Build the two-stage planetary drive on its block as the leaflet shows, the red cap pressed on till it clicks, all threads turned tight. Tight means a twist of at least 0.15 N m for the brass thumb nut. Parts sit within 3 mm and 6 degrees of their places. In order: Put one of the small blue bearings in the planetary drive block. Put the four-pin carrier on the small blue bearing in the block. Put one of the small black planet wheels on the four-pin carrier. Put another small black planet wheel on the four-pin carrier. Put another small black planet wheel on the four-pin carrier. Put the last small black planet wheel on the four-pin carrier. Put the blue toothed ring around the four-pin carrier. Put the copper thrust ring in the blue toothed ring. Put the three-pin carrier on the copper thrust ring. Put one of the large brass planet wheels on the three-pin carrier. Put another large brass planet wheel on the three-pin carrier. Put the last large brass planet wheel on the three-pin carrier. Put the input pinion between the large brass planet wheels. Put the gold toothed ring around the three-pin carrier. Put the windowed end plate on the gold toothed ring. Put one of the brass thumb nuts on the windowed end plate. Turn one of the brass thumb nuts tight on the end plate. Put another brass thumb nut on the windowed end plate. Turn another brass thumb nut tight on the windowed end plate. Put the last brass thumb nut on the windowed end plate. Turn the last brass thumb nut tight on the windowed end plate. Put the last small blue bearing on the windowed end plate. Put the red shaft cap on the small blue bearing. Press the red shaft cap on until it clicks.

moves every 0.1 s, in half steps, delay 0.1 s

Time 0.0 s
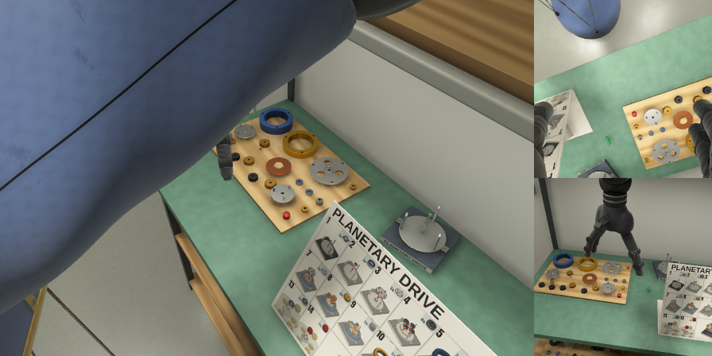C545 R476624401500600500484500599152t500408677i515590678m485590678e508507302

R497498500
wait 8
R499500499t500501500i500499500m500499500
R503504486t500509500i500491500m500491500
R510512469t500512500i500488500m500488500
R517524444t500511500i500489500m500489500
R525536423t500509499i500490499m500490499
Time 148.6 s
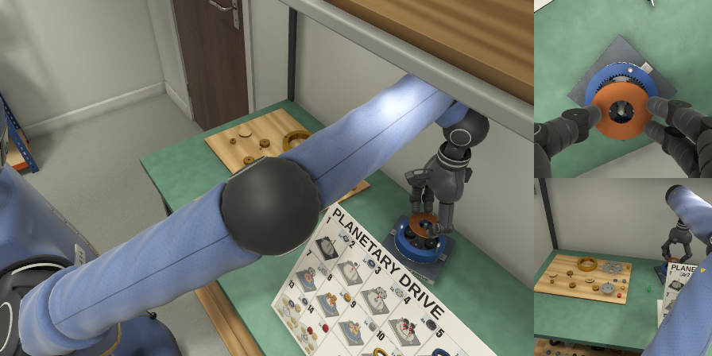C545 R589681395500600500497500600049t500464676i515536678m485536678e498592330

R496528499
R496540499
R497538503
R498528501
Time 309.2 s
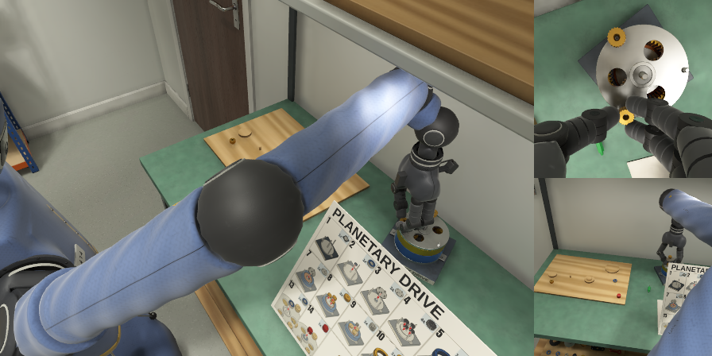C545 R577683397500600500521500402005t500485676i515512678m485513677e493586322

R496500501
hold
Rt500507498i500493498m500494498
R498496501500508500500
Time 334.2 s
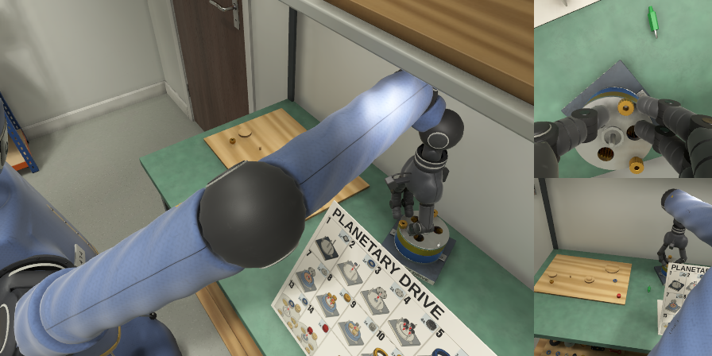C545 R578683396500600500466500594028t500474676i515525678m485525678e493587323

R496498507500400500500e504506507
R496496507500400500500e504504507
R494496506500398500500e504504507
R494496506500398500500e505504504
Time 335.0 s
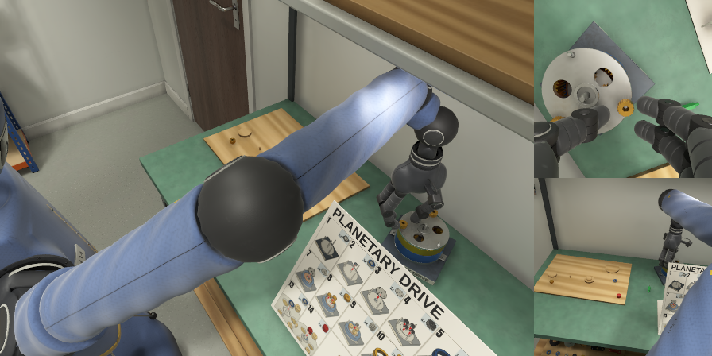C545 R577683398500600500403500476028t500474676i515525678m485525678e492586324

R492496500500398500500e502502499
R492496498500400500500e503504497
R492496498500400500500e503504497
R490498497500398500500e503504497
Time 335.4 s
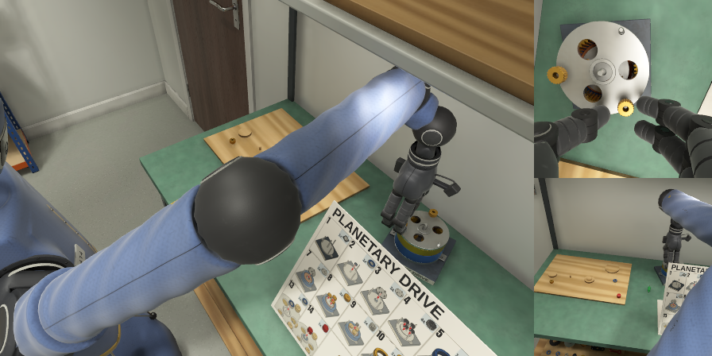C545 R576683397500600500444500417028t500474676i515525678m485525678e492585322

R492498498500400500500e503504497
R493496496500402500500e505506497
R495496494498402499500e505506497
R495498494500402500500e505506497
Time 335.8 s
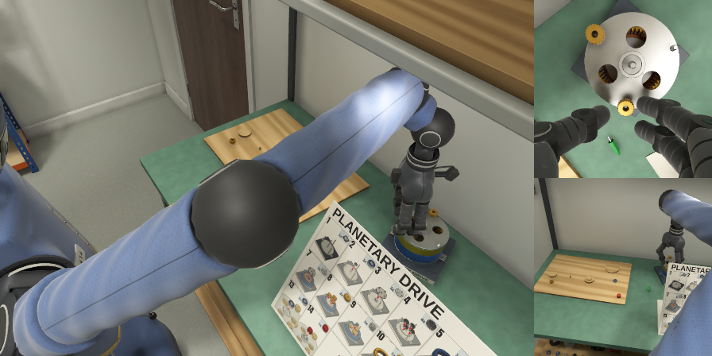C545 R575683396500600500513500401028t500474676i515525678m485525678e491585321

R497498495500404500500e505506497
R497496495500404500500e507508498
R499496496500404500500e506506500
R499496496500428500500e506506502
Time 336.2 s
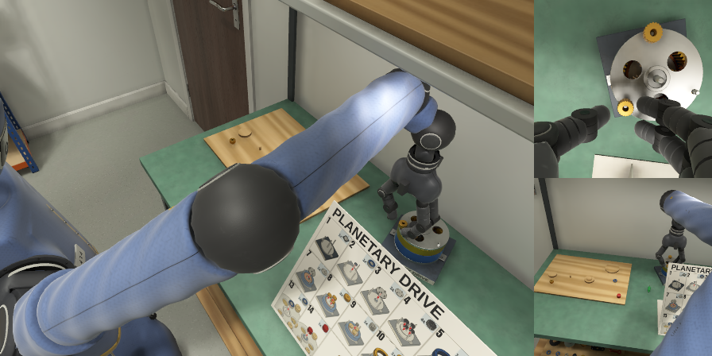C545 R575683395500600500574500433028t500474676i515525678m485525678e491585320

R499496498498466499500
hold
R497496503500500500500
Rt500502500i500498500
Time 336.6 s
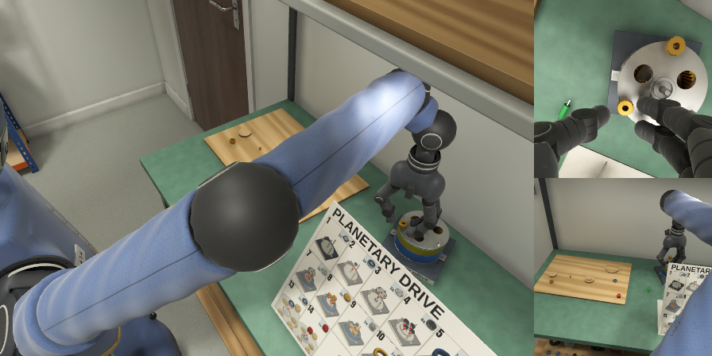C545 R575683395500600500584500445028t500474676i515525678m485525678e491585320

Rt500510498i500491497
hold
Rt500510498i500491497
Rt500509498i500491497
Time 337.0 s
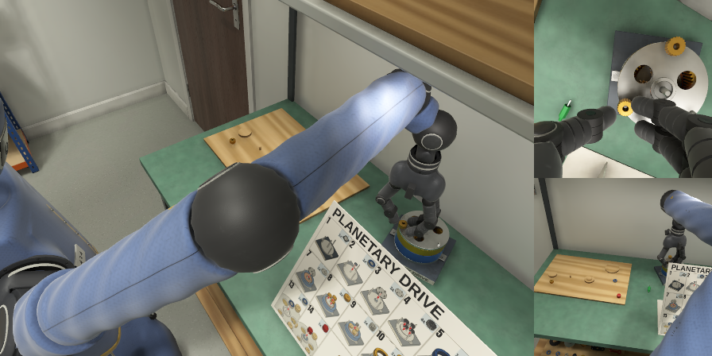C545 R575683395500600500583500445015t500483675i515516675m485525678e491585320

Rt500509498i500492497
Rt500509497i500492496
Rt500508497i500492496
Rt500507498
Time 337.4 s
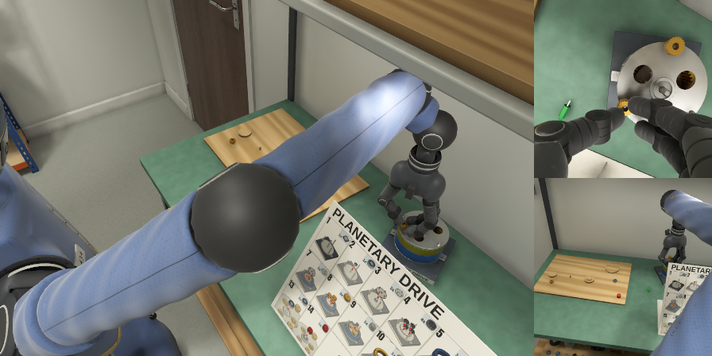C545 R575683395500600500583500445004t500493672i515515675m485525678e491585320

Rt500506499
hold
Ri500490496
Rt500504499
hold
R498500501501524498500
R497500503501564498500
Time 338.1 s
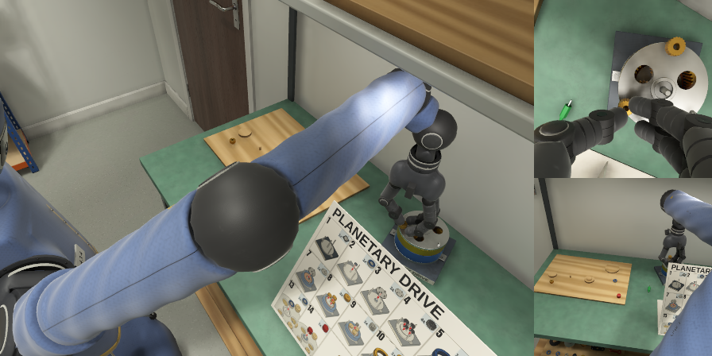C545 R575682395500600500580500440003t500494673i515515675m485525678e492586320

R496500505500592500500
R496500507500602500500
R498500508500604500500
R498500508500602500500
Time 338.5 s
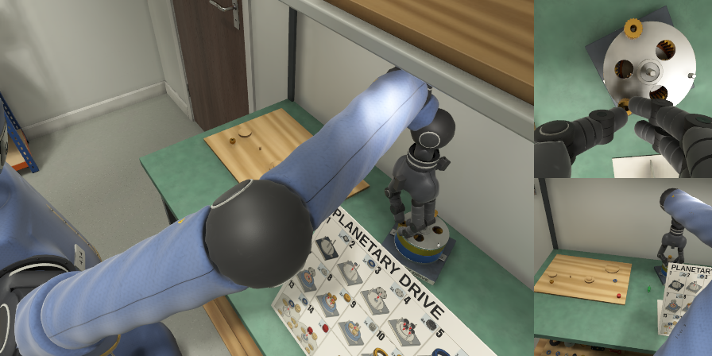C545 R575682396500600500523500403004t500494674i515515675m485525678e496591317

R500500506500602500500e522526503
R500500506500602500500
R503500505500604500500e517520505
R503500505500602500500e512512508
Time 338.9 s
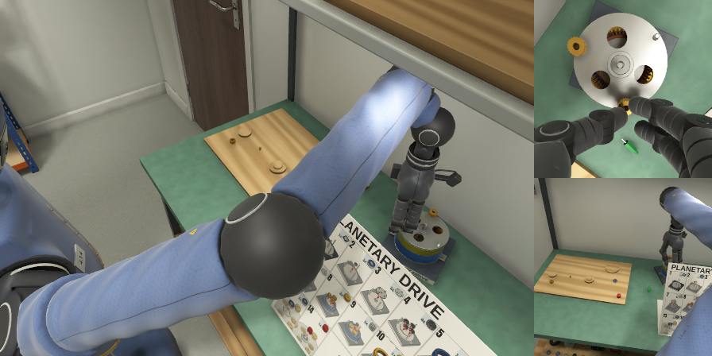C545 R576682397500600500452500413003t500494674i515515675m485525678e499595317

R503500503500602500500e507508511
R503500503500602500500e507508511
R504500501500602500500e508508509
R504500499500602500500e506506508
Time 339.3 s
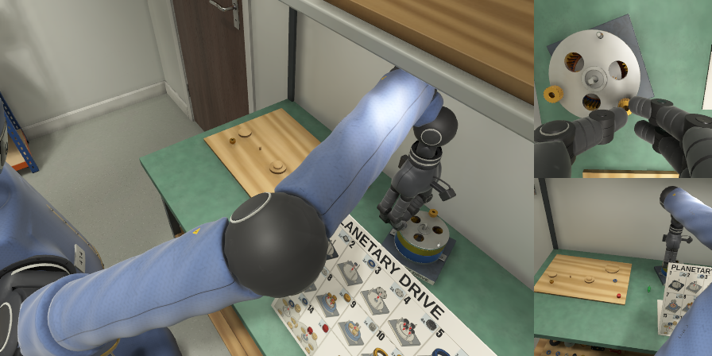C545 R577682398500600500405500468003t500494674i515515675m485525678e500595319

R502500499500604500500e506506506
R503500497500604500500e506508506
R503500497500602500500e505508504
R501500496500602500500e505506504
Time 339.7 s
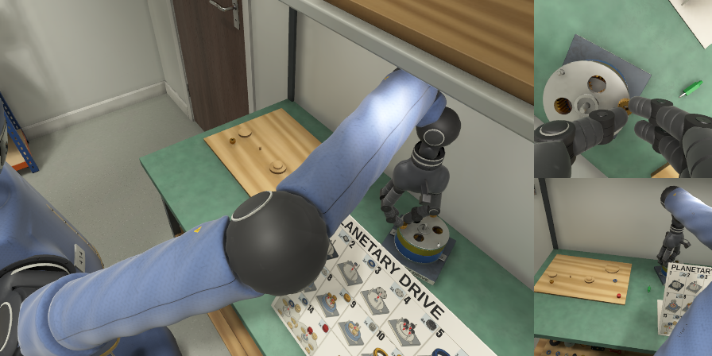C545 R578682397500600500408500540003t500494674i515515675m485525678e500595319

R502500494500602500500e506506502
R500500494500600500500e506506500
R500500494500598500500e505508497
R497500495500598500500e505506497
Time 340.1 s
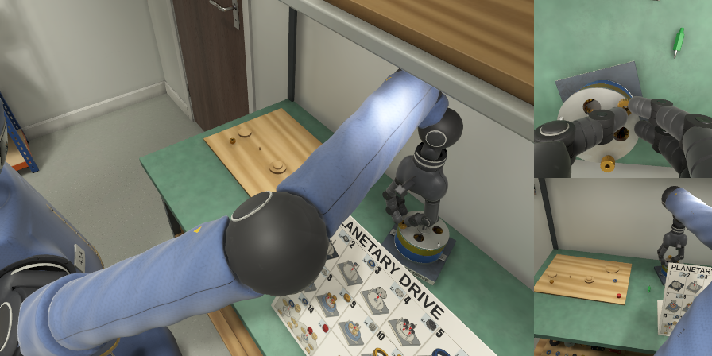C545 R578682396500600500458500591003t500494674i515515675m485525678e500595318

R495500494500598500500e503506497
R495500494500598500500e504506495
R495500494500598500500e504508495
R493500496500598500500e504508493
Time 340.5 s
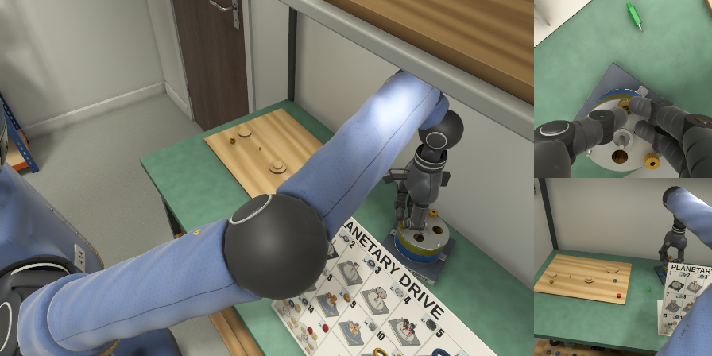C545 R578682395500600500527500596003t500494674i515515675m485525678e500595317

R493500496500598500500e504508493
R492500498500598500500e502504494
R492500498501598498500e502504494
R492500500501598498500e504506495
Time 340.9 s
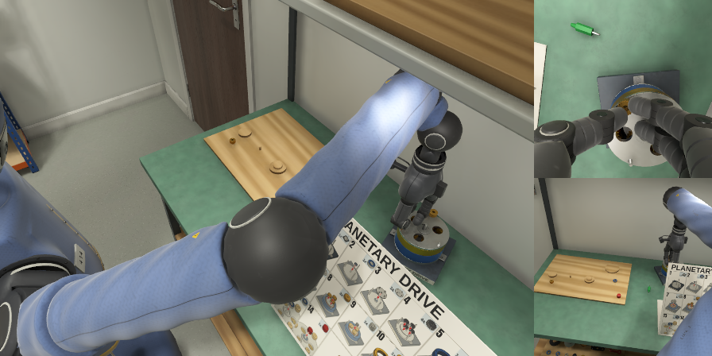C545 R577683394500600500583500556004t500494674i515515675m485525678e499595316

R492500500500598500500e503506497
R491500501500598500500e505506497
R491500501500596500500e503506497
R493500502501566498500e503506497
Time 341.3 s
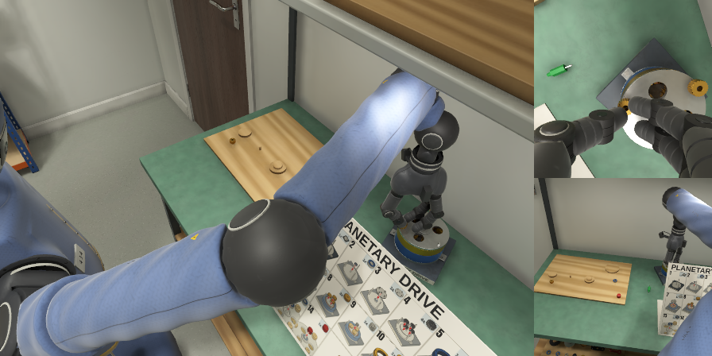C545 R576683394500600500599500489003t500494674i515515675m485525678e499595315

R496500501500528500500
R498500501500506500500
hold
Ri500492496
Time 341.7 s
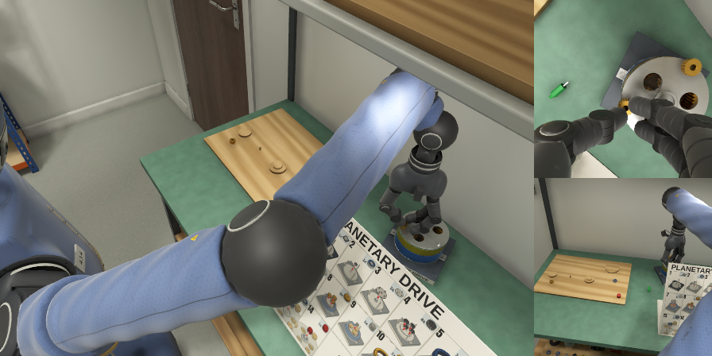C545 R576683395500600500597500476004t500493673i515515675m485525678e499595315

Rt500501499i500496498
Rt500499500i500501500
Rt500498500i500502500m500502500
Rt500496500i500504500m500504500
Rt500495501i500505501m500505500
R496500499500496500500t500483502i500507501m500505500
R498498499500466500500t500480503i500505502m500501500e484478512
R501496498500428500500t500480503m500498500e475464520
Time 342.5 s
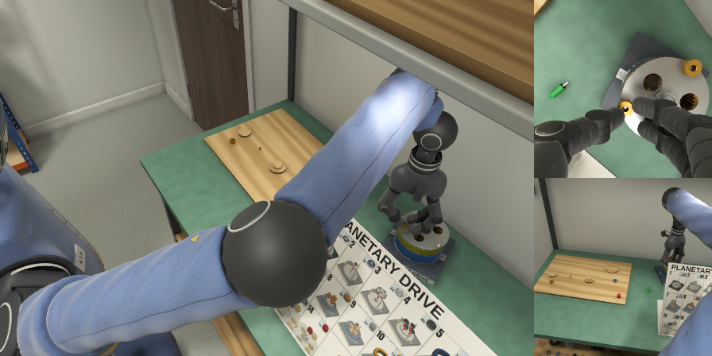C545 R576683394499600500598500480019t500484674i515521676m485530678e498594316

R502492501501408498500t500493502i500502502m500495500
R502496499501410498500t500500501
R505498497500416500500
R504498501500414500500
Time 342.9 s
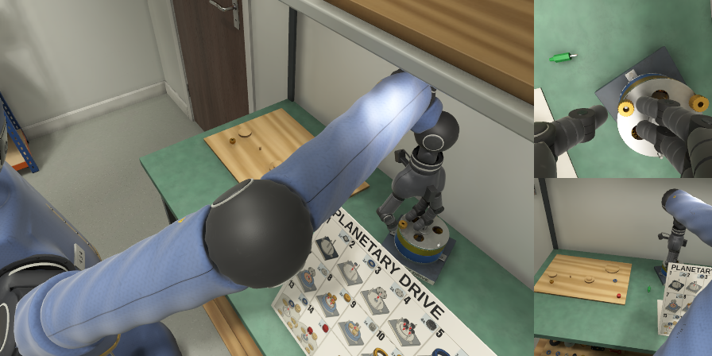C545 R577683394500600500591500541030t500473677i515524678m485526678e494588318

R503496505500408500500
R501494502498404499500e497496518
R501494502499402498500
R503496505500402500500e505506510
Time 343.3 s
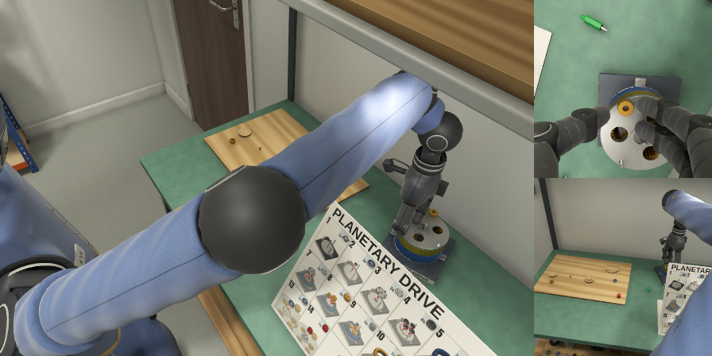C545 R578683394500600500546500589028t500474677i515524678m485525678e492586321

R500496506500404500500e510510509
R500500506500404500500e510510509
R498498508500402500500e505506510
R498494508500400500500e507504511
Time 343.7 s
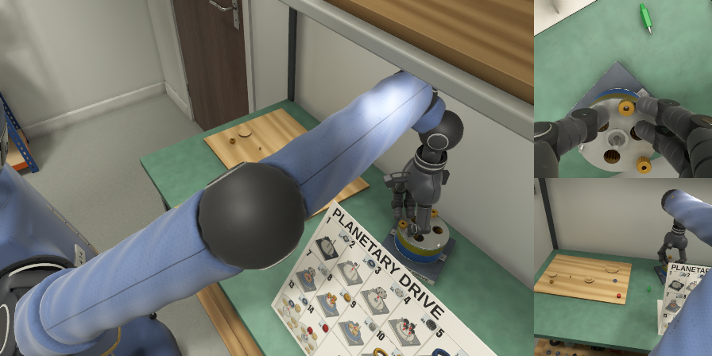C545 R578683396500600500477500597028t500474677i515524678m485525678e493587323

R496496507498400499500e506506508
R496498507498398499500e506506508
R494498506500398500500i500501500e505506506
R494496506500400500500e503502505
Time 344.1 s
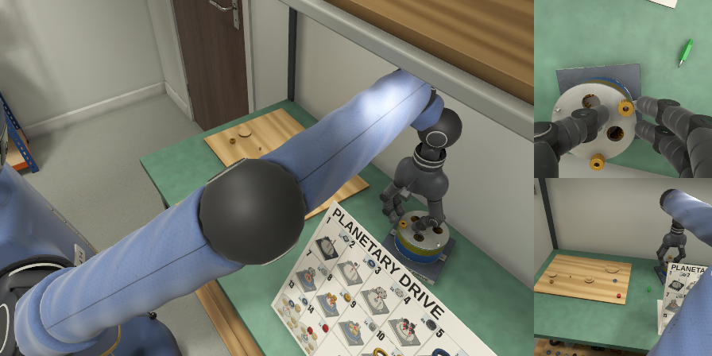C545 R578683397500600500417500556028t500474677i515524678m485525678e493586324

R493496504500400500500e501502502
R491496503500398500500e503504503
R491496502500398500500e502504501
R491496502501398498500e502504499
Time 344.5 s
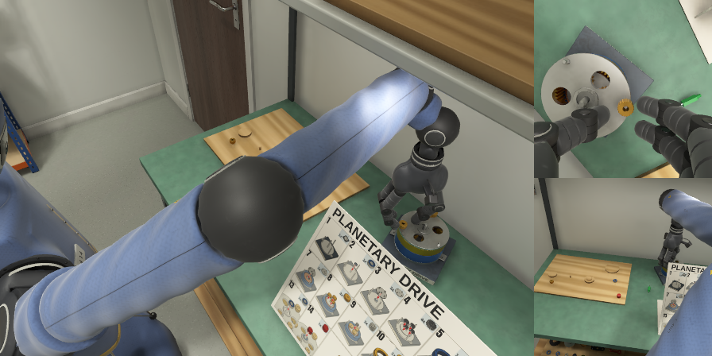C545 R577683398499600500401499486028t500474677i515525678m485525678e492586323

R491496502501400498500e502502499
R492496500500400500500e504504499
R492498498498398499500e504504499
R492498498498398499500e505504497
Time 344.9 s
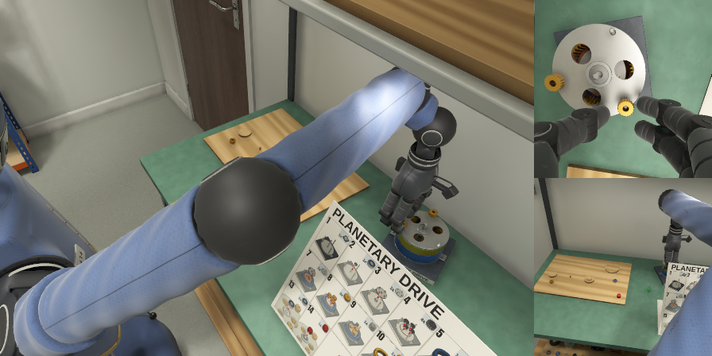C545 R576683398500600500436500424028t500474677i515525678m485525678e492585322

R490498497500400500500e503504497
R493496496500402500500e504504495
R495496494500404500500e505506497
R495496494500404500500e505506497
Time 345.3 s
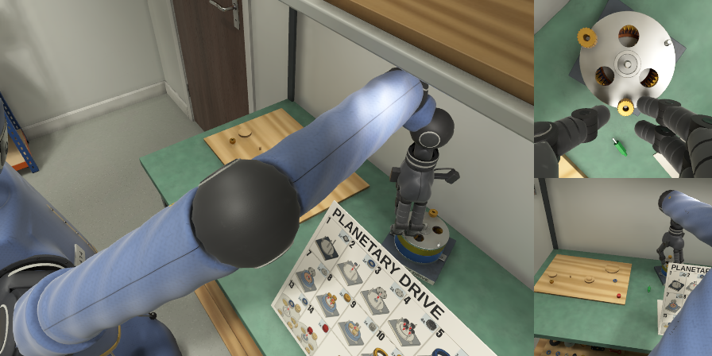C545 R575683397500600500503500400028t500474677i515525678m485525678e492585321

R495498494500402500500e505508497
R497496495500402500500e506508500
R499496496498404499500e508506502
R499496496498424499500
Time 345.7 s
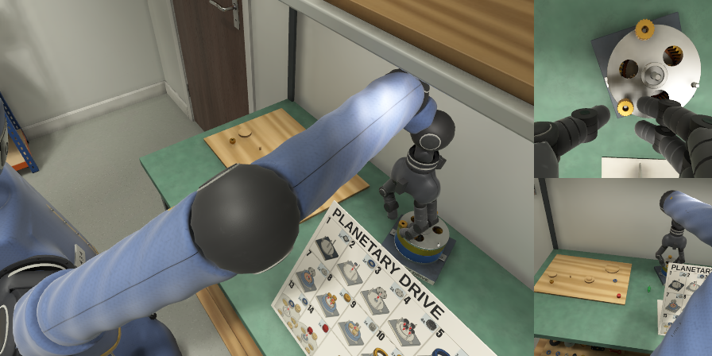C545 R575683395500600500567500426028t500474677i515525678m485525678e491585320

R499496498500462500500
R498496501500490500500
hold
hold
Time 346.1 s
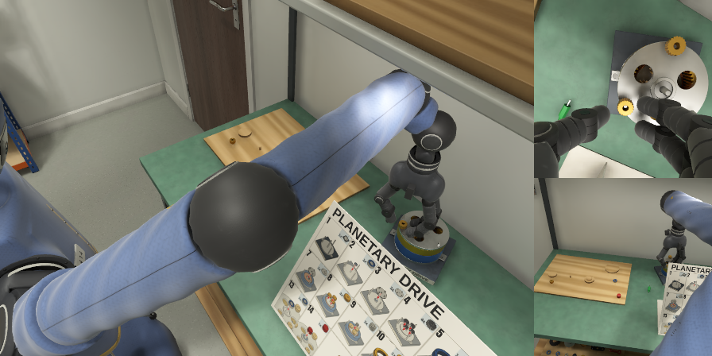C545 R575683395500600500584500445028t500474677i515525678m485525678e491585320

Rt500523495i500481495
Rt500524494i500479493
Rt500523493i500479492
Rt500516494i500479490
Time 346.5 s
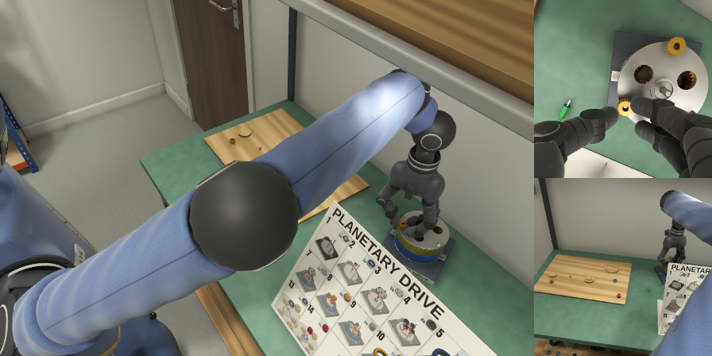C545 R575683395500600500584500445005t500492673i515514676m485525678e491585320

R496498501t500519492i500479489
Rt500520491
Rt500519491i500478489
Ri500476488
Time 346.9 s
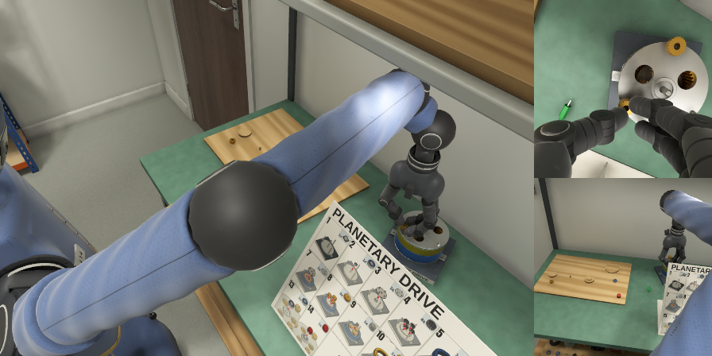C545 R575683395500600500584500445003t500495673i515516676m485525678e491585320

Rt500517491
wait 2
R498500501500540500500
R497500503500582500500
R498500506500602500500
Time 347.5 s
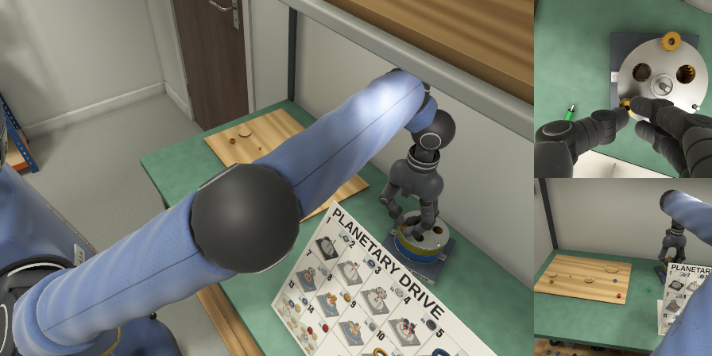C545 R575683396500600500566500424002t500496674i515516676m485525678e493587319

R498500506500602500500
R500500506501602498500
R501500504498604499500
R501500504500604500500
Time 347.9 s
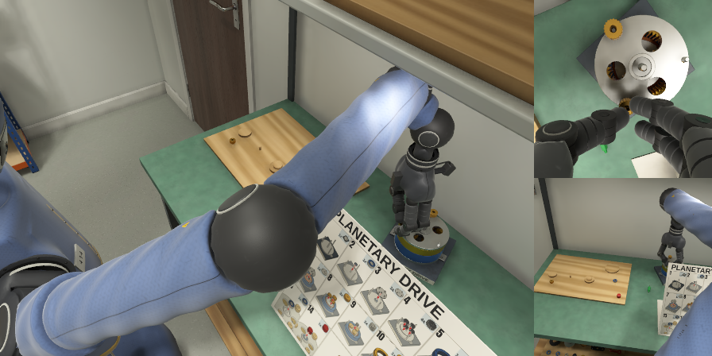C545 R575683397500600500498500400002t500496674i515516676m485525678e498593318

R503500505500602500500e520526502
R501500502500602500500e513516506
R504500501500604500500e510510509
R504500501500604500500e508508509
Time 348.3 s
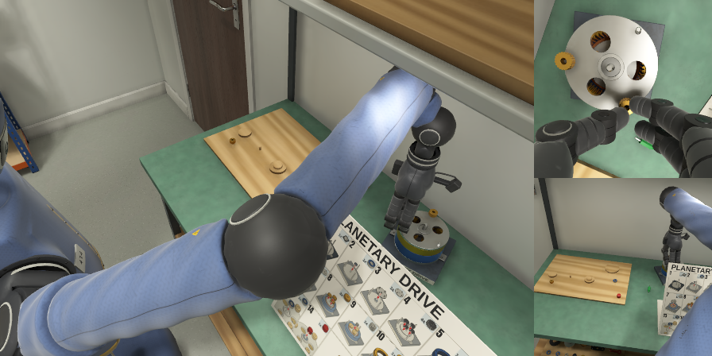C545 R576683398500600501431500428002t500496674i515516676m485525678e500595318

R502500499500602500500e508508509
R502500499498602499500e506508508
R502500499498602499500e506508508
R501500496500604500500e506506506
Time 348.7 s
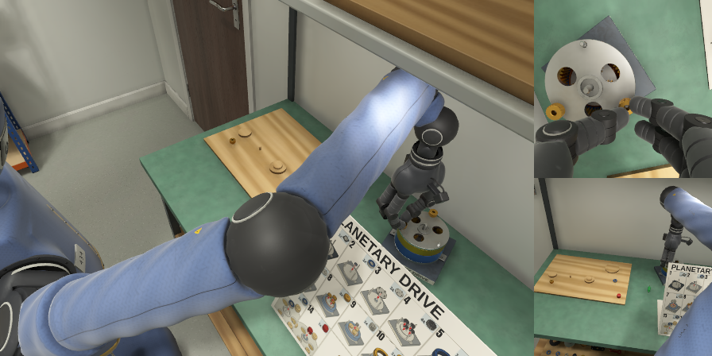C545 R577683398500600500400500493002t500496674i515516676m485525678e500596319

R501500496500604500500e505506504
R500500494500602500500e505506504
R499500496500602500500e505506504
R497500495500602500500e506508502
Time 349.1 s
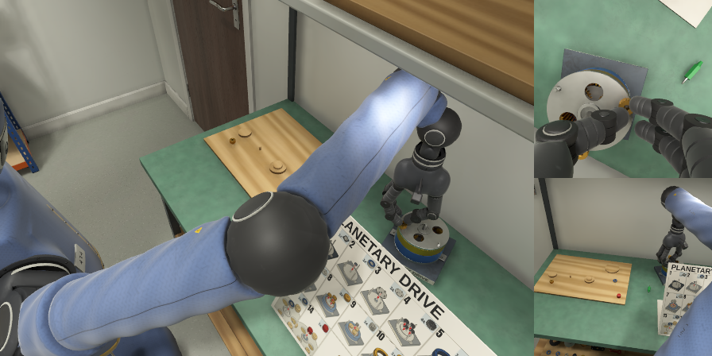C545 R578683397500600500421500562002t500495674i515516676m485525678e500595319

R497500495500600500500e506508500
R495500494500598500500e504506499
R495500494500598500500e505506497
R495500494502598501500e503506497
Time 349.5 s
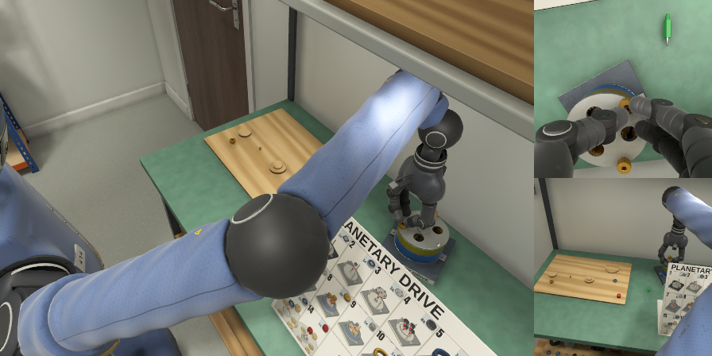C545 R579683395500600500481500598002t500496674i515516676m485525678e500595318

R493500496502598501500e503506497
R492500498500600500500e505508497
R492500498500600500500e505506497
R492500500500598500500e504506495
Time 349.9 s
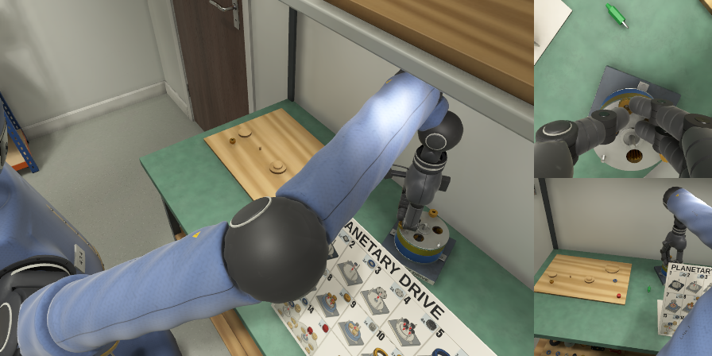C545 R578683394500600500549500587002t500496674i515516676m485525678e500595316

R492500500500598500500e504506495
R491502502500600500500e503506497
R491502502500600500500e503506497
R491502503500600500500e505508497
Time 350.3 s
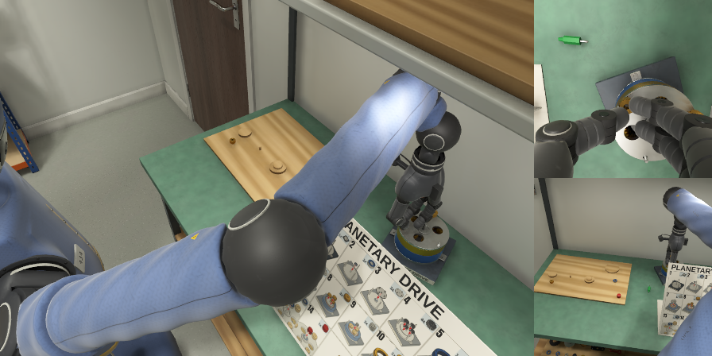C545 R576683394500600500594500535002t500495674i515516676m485525678e499595316

R492502506500600500500e505508497
R492502506501588498500e505508497
R496502505501554498500e505508497
hold
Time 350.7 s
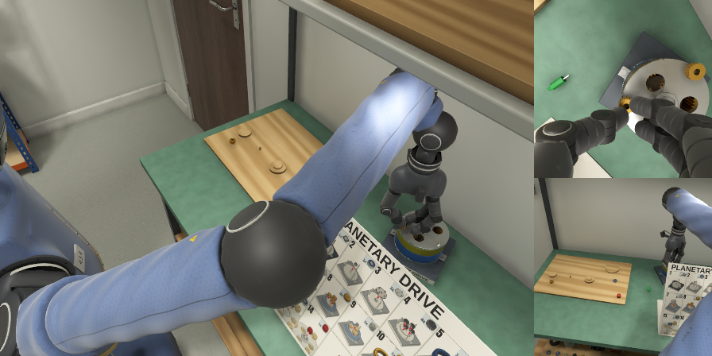C545 R575683394500600499598500479003t500495674i515516676m485525678e499595315

hold
Rt500508496i500487494
Rt500482501i500513499
Rt500484500i500512498
Rt500485499
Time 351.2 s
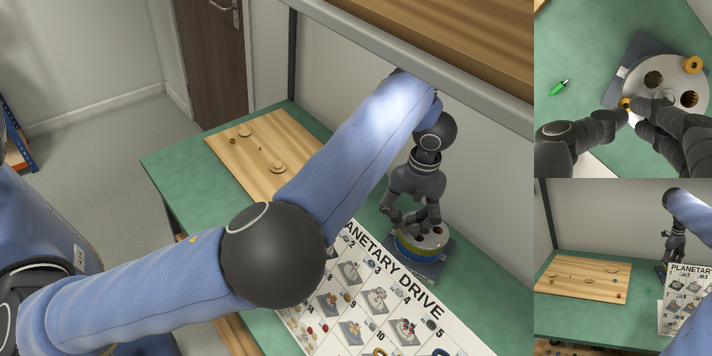C545 R576683394500600500597500477009t500490674i515518675m485525678e500595315

R496496501t500481500i500506501
Rt500491502i500500503
Rt500496503i500498503
Ri500497502
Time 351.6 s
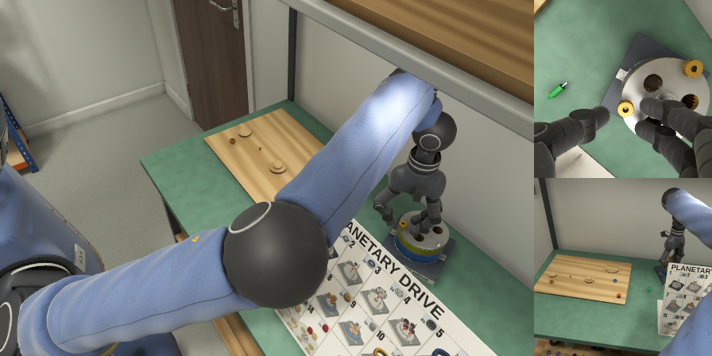C545 R575683395500600500597500477033t500471675i515527676m485525678e499595315

Rt500503501
hold
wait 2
R496488501
R496480501e495492509
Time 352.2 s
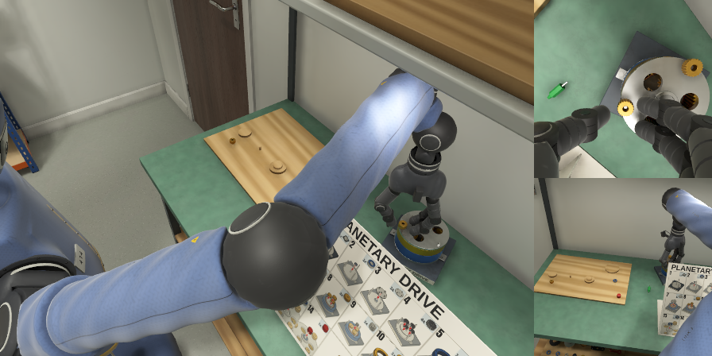C545 R576683394500600500597500477028t500474677i515525678m485525678e499595315

R498476501e492488512
R498478499500500500500e494490513
R498486501
hold
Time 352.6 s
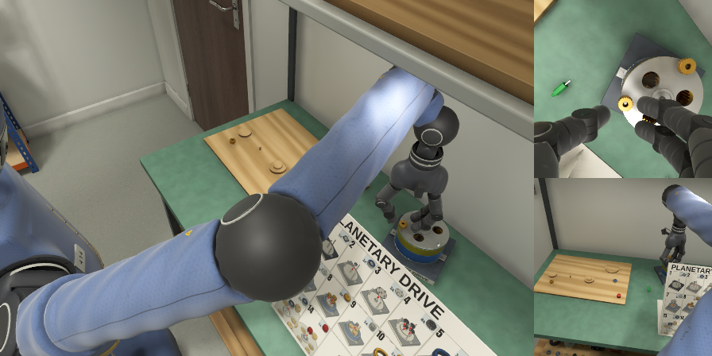C545 R575679394500600500597500477028t500474677i515525678m485525678e497592316

hold
R498496499
R496494501i500501501
R495484503t500505498i500497499m500496499
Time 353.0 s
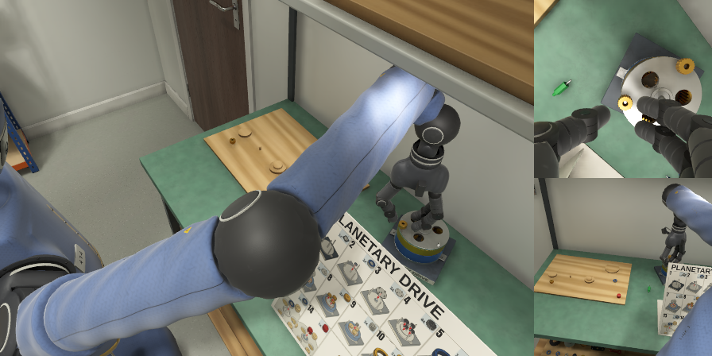C545 R575679394500600500597500477028t500474677i515525678m485525678e497592316

R489474507500496500500t500501500i500499500m500499500e491488516
R474480523500486500500t500507498i500495499m500495499e489484515
R456492541500474500500t500498501i500500501m500501501e492488512
R441504555500464500500e497494511
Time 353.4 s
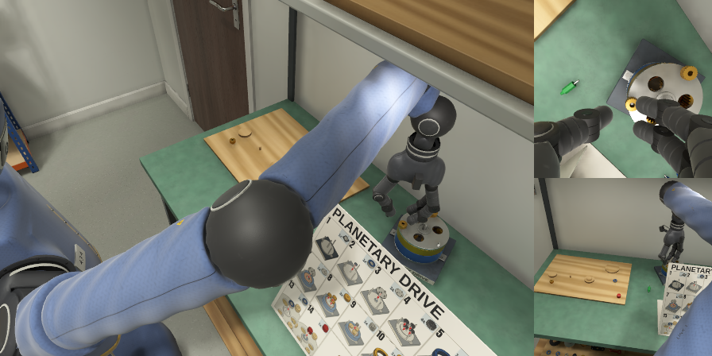C545 R571676399500600500599500486021t500479675i515522677m485522677e494589318

R433508561500460500500e496494513
R430508564500458500500m500501500e497494518
R430506566500458500500e496494520
R430508564500458500500e497494522
